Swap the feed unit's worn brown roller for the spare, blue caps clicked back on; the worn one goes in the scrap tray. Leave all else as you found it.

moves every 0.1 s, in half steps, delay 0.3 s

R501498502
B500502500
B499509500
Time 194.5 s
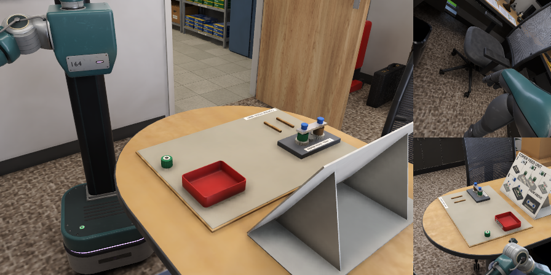C529 R374614389500600500532500405096t515488623i521606624m504606625r487607622l472604602e312593469

B498518500
B496528500
B495537500
B494545500
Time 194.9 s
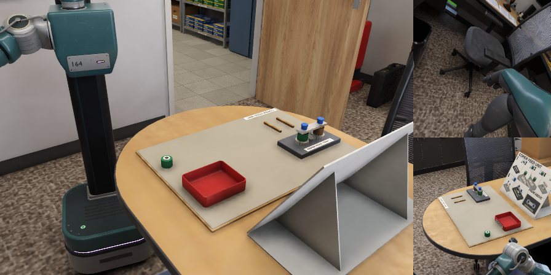C529 R375615390500600500532500405096t515488623i521606624m504606625r487607622l472604602e313593469

B493551500
B492557500
B491562500
B491567499
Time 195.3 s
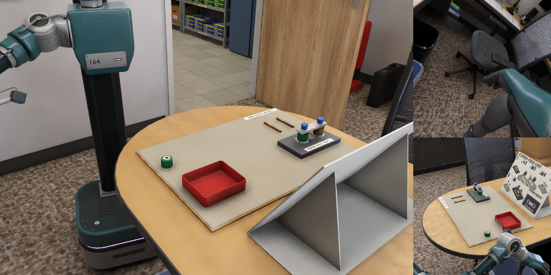C529 R391614397500600500532500405096t515488623i521606624m504606625r487607622l472604602e326593475

B491570499
B491572500
B491572500
B491571500
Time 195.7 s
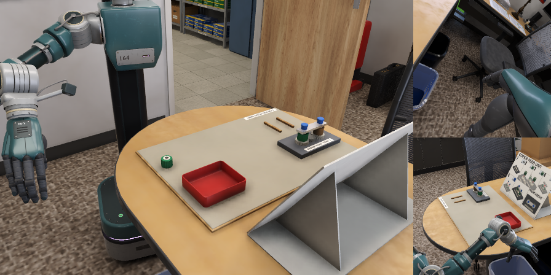C529 R414614409500600500532500405096t515488623i521606624m504606625r487607622l472604602e348593487

B491570500
B491567500
B491563500
B492557500
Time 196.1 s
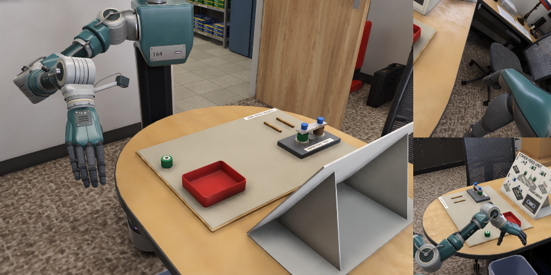C529 R441614422500600500532500405096t515488623i521606624m504606625r487607622l472604602e376593500

B493551500
B494544499
B495537499
B496528500
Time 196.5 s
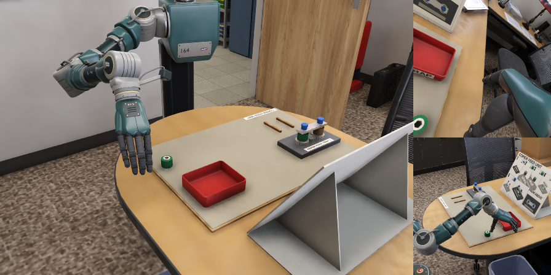C529 R465614434500600500532500405096t515488623i521606624m504606625r487607622l472604602e400593512

B498519500
B499510500
hold
hold
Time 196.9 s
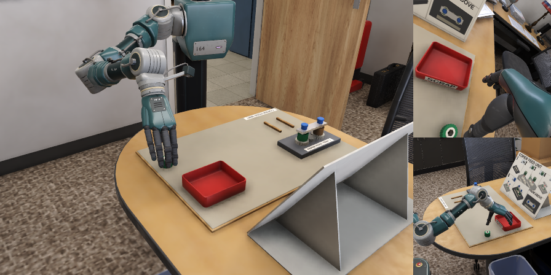C529 R478614440500600500532500405096t515488623i521606624m504606625r487607622l472604602e414593519

R502498504
hold
hold
hold
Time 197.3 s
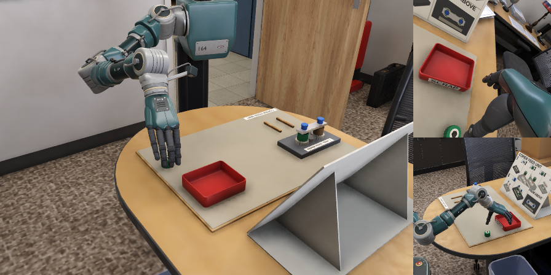C529 R478615441500600500532500405096t515488623i521606624m504606625r487607622l472604602e416593520

hold
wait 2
Ri501500500r500489501l500498501
Ri502500500m501500500r500458494l502476507
Rm502500500r502436467l506446496
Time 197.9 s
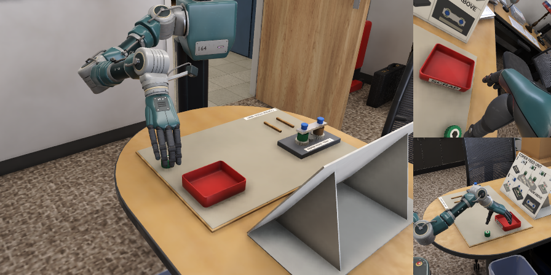C529 R479614441500600500532500405096t515488623i521606624m504606625r487607622l472604602e416593520

Ri502500500r503448447l507438468
Rr502477454l504461454
Rr501497475l502488462
Rr500500493
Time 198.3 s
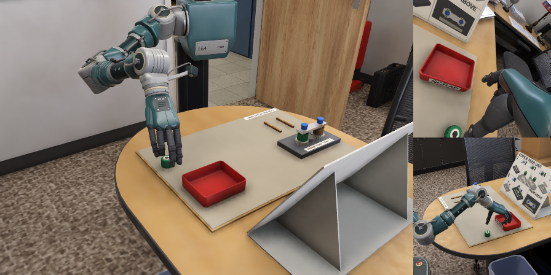C529 R479614441500600500532500405096t515488623i523605624m505606625r488551604l476564606e416593520

Ri500498501r500499497l501500495
R515496508t500506501i500491501m500494500l500500498
R537492518500498500500t500511501i500486501m500488500r500500499
R565486529500494500500t500512501i500488500m500488500l500500499
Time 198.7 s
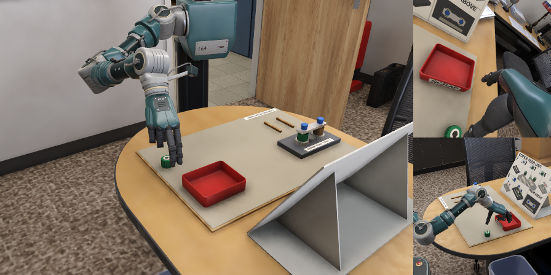C529 R479614441500600500532500405096t515488623i524605624m506606625r490540568l479539561e416593520

R585482539500492500500t500513500i500490499m500488500
R596480548500492500500t500513500i500489500m500488500
R598480549498492501500t500513500i500488500m500488500
R596480545498492501500t500513500i500487500m501488500
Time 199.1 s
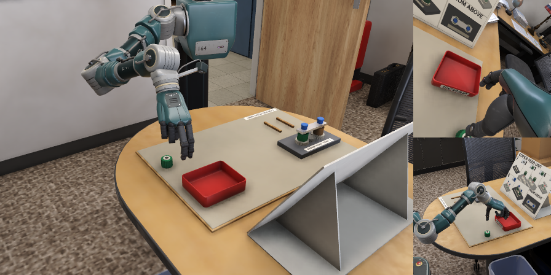C529 R486613444500600500533500406081t515498624i524592626m506596625r490540566l478539560e419594519

R596478545500492500500t500511500i500488500m501488500
R598476544502492499500t500510500i500495500m500489500
R598476544500492500500t500502500i500496500m500495500e572490475
R600476543500492500500t500502500m500496500e571486477
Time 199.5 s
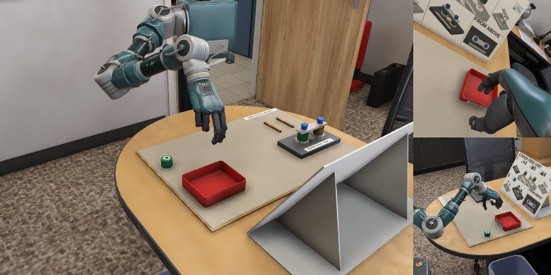C529 R508609454500600500539500408048t515515624i524576625m506580625r490540566l478539560e430595514

R600478543500492500500t500499500i500499500m500499500
R600480543500492500500t501511498i499495499m500494498r500500498l501500499
R598480544500492500500t500502500i500499500m500499500r500500499l501500500
R598478544500492500500t500507499i500496499m500496499l500500499
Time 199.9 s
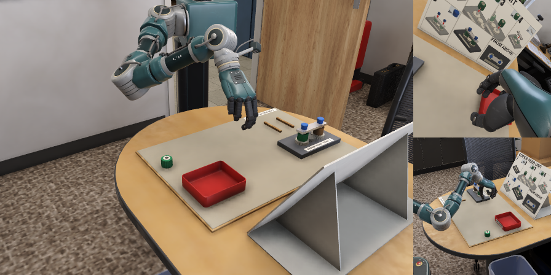C529 R528604463500600500544500410036t515520624i524571625m506571625r490540566l478539560e445593509

R597478542500494500500t499497501i500502501m500502501r500500501l500500501
R599478542499492498500
R602480543499492498500
R597486541500492500500t500499500
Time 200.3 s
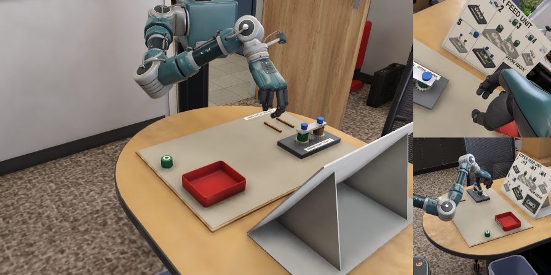C529 R549600471500600501549501413027t515526624i524568625m506568625r490540565l479539559e462591506

R589498540498494501500e572480512
R565512529497496499500
R535526517499498498500
R509526505
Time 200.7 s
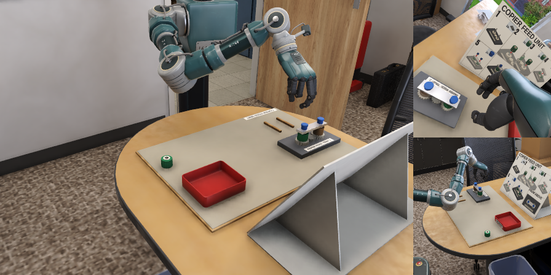C529 R569597479500600501554501416032t515523624i523570626m506570625r490540566l479539560e480586507

hold
hold
hold
hold
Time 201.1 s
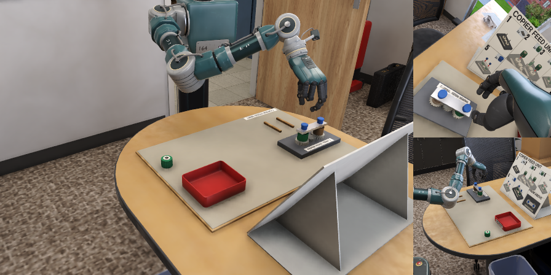C529 R576601482500600500555500416031t515523624i523570626m506570625r490540566l479539560e486587509

hold
hold
R502498504
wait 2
R499500503
hold
R499504503
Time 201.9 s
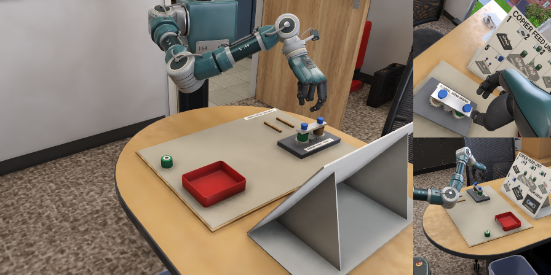C529 R576601482500600500555500417031t515523624i523570626m506570625r490540566l479539560e486587509

R500520500500498500500
R497542499
R496560500
R496566502
R498554501
R501534502
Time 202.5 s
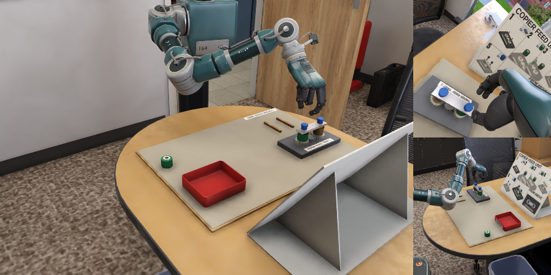C529 R576604482500600500556500417031t515523624i523570626m506570625r490540566l479539560e485590509

R501514502
R501504502
hold
hold
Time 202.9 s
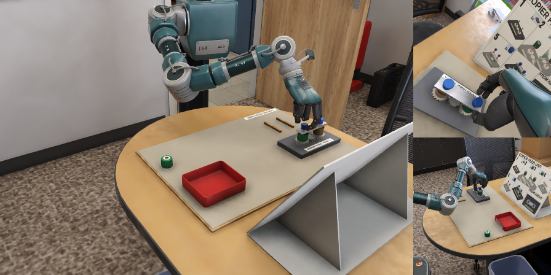C529 R575616482500600500556500417031t515523624i523570626m506570625r490540566l479539560e483596511

Rt500503500i500495500m500497500
Rt500505500i500494500m500495500
Ri500493499m500495500
Rt500504500i500493499m500495500
Rt500504500i500494500m500495500
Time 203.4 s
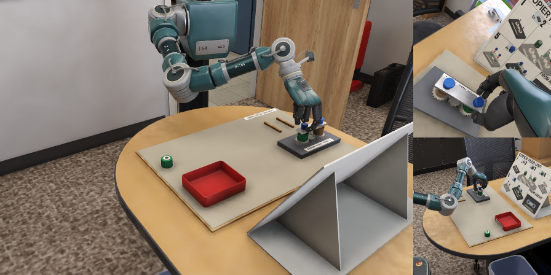C529 R575617482500600500556500417031t515523624i523570626m506570625r490540566l479539560e483596511

Rt500504500i501500500m500495500
Rt500504500i500501500m500495500
Rt500499500m500495500
Rt500505499i499494499m500497499r500500499l500500499
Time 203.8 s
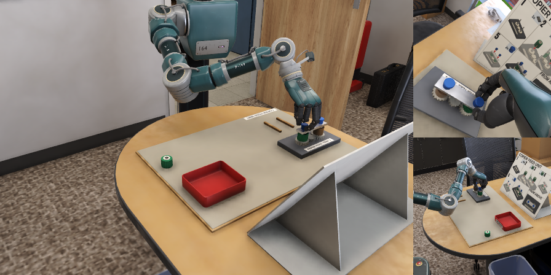C529 R575617482500600500556500417018t515529624i524562626m506563625r490540566l479539560e483596511

Rt501512497i499490498m499494497r500500497l500500497
Rt501515495i499490497m499493496l501500497
Rt501513496r500500497
Rm500494497r500500497l501501497
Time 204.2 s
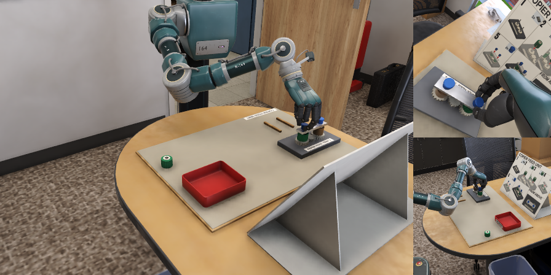C529 R575617482500600500556500417015t515531624i524562626m507560626r490540566l479539560e483596511

Rt502512496
R499496503r500500497
R499490503r500500497l500500498
R499478503t502513496l500500498
R496462502t502515495i498490497m500493497r500501497l500500498
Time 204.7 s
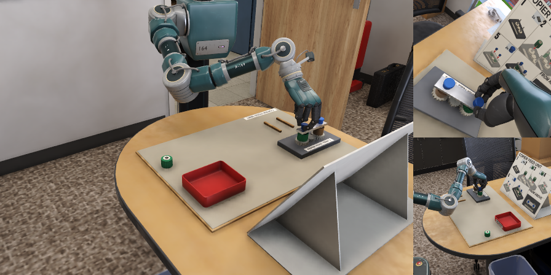C529 R575617482500600500556500417013t515532624i524561625m506559625r490540562l479540556e483596511

R488456497t501513496i498491498m500495498l500501498
R460470481t501512496e469484486
R433488470r500501499e440496484
R416510462t501513496i498491497l500501499
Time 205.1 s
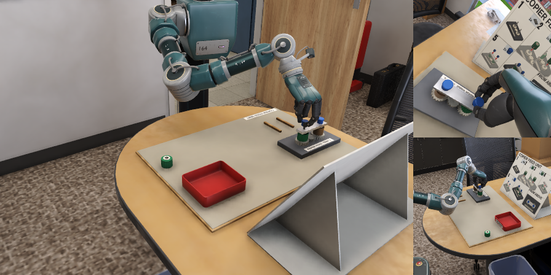C529 R575613482501600500556500417013t515532624i524561625m506559625r490540558l479540553e483595510

R420536467500498500500t501512496r499501499
R442566476r499501499
R467582487m500496498r499502499
R489582496
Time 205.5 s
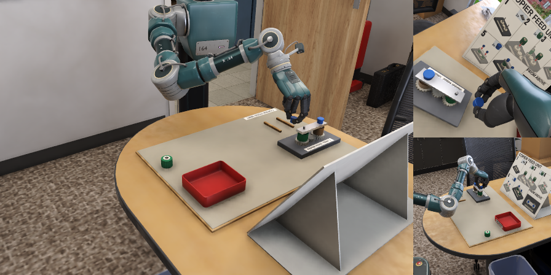C529 R563610476501600500556500417013t515532624i524561626m506559625r490541557l478541552e472594508

R499570498
R503550501
R501532502
R501516502
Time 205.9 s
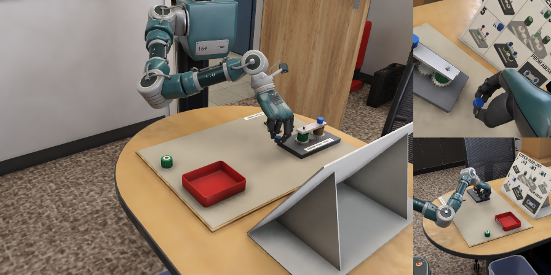C529 R554623472501600500556500417013t515532624i524560626m506559625r490543556l478542551e462602511

hold
hold
Rt502512497m500497499
Rt501506499i499496499m500498500
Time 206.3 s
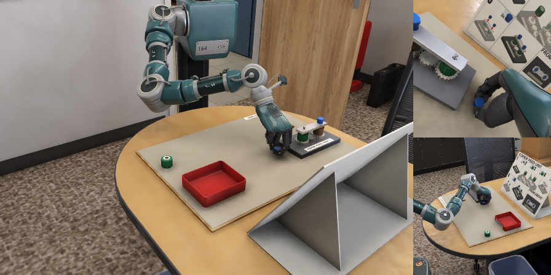C529 R554633472500600500557500417013t515532624i524560626m506559625r489543556l478542551e462606512

Rt500499500i500501500m500501500
hold
Rt500499500i500502500m500502500
Rt500498500i500502500m500502500
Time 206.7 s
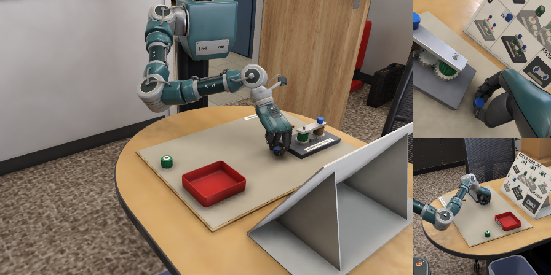C529 R554633472500600500556500417013t514531624i524560626m507559625r489543556l478542551e462606512

Rt500497500i500503500m500504500
Rt500493500i500509500m500509500r500499502l500500502
Ri500507499r500498506l500499504
Rt501497500r500499504l501497505
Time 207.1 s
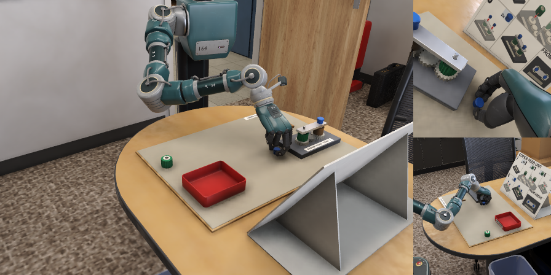C529 R554633472500600500556500417017t514530624i524562626m506561625r489543556l478542551e462606512

Rr501497504l501498505
R501486502r500499505l500500503
R501464502r500499505l500500503
R502436504e508466483
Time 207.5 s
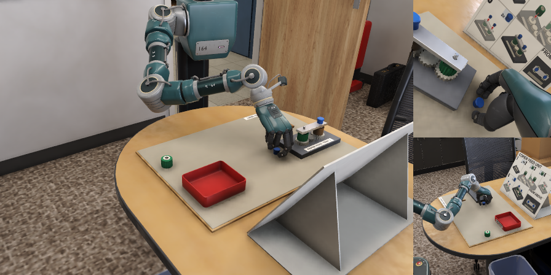C529 R554633472500600500556500417032t514523624i524570625m507570625r490541560l478540555e462606512

R503414505l501499502
R517406512
R537412522
R561434535
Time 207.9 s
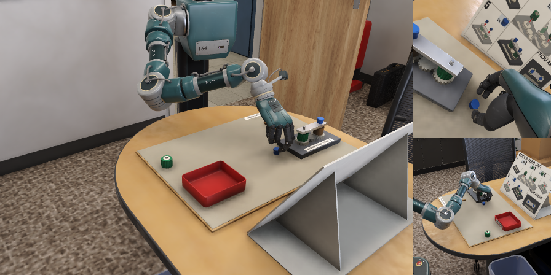C529 R554627472500600500556500417032t515524624i524570625m507570625r490540565l478539559e462603511

R580460544
R590484550
R591494552
R586498552e577484519
